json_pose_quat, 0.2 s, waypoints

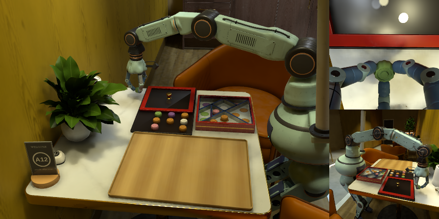R 659 -124 804, 0 0 -100, 34 94 0, 26, tips 0 -21 147, 19 11 147, -17 10 146. Base. Camera 93 1235 1538, 26 -82 -50, -96 -29 -2
{"arm": {"position": [0.659, -0.124, 0.804], "rotation": [0.002, 0.173, 0.985, -0.001], "gripper": 0.026, "thumb": [0.000, -0.021, 0.147], "index": [0.019, 0.011, 0.147], "middle": [-0.017, 0.010, 0.146]}, "base": [0.000, 0.000, 0.000]}

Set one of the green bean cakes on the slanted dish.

{"arm": {"position": [0.627, -0.116, 0.820], "rotation": [0.002, 0.222, 0.975, -0.001], "gripper": 0.011, "thumb": [0.000, -0.017, 0.145], "index": [0.013, 0.007, 0.145], "middle": [-0.013, 0.008, 0.145]}}
